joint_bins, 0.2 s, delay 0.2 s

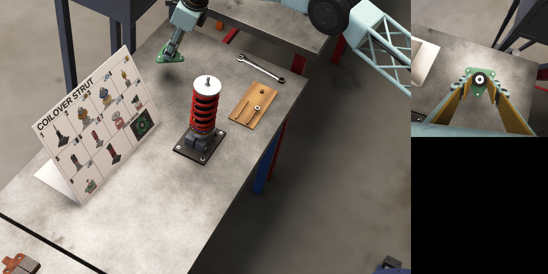R joints 12 73 42 7 51 -26, 1176 -210 110, 27 4 -96, 18 -98 1, 47. Torso joints 155. Camera 431 1146 1520, 25 -59 -77, -87 -48 9

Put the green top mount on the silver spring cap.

128 127 129 128 128 126 48 128
